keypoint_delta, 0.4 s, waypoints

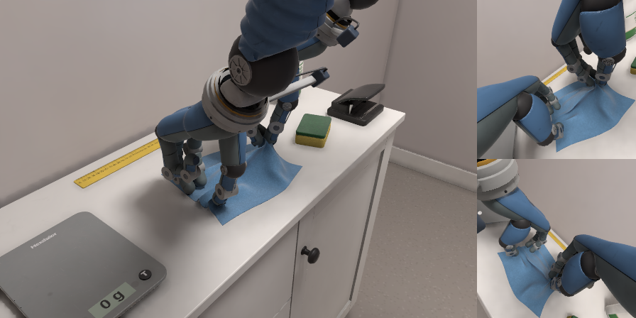R 47 398 710, 0 100 0, -95 0 32, 0, tips 27 61 199, 42 84 200, 12 83 200, -19 69 90. L -53 447 586, 0 100 0, 71 0 -71, 41, tips 28 -52 194, 41 -120 199, 11 -118 197, -18 -65 100. Camera 472, 0 55 84, 100 1 0

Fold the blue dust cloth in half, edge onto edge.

R500500500t502525491i497490496m498489495r500499500 L499503499504499495498500501t499507503i500504500m500501501r500499493
